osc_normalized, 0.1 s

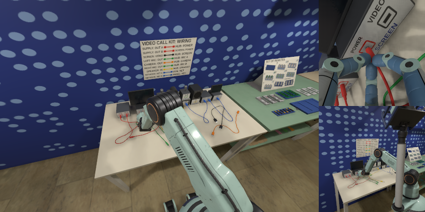R 681 192 45, 87 4 -49, -49 -3 -87, 3, tips 0 -10 146, 7 5 143, -8 4 144. Base. Head -14 44. Camera 51 190 731, 70 -17 -69, -24 -97 0

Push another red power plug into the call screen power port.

[0.017, 0.003, 0.002, -0.001, -0.009, 0.001, 1.00, 0.000, 0.000, 0.000, 0.000, 0.000, 0.000, 0.000, 0.000, 0.000, 0.000, 0.000, 0.000, 0.000, 0.000]
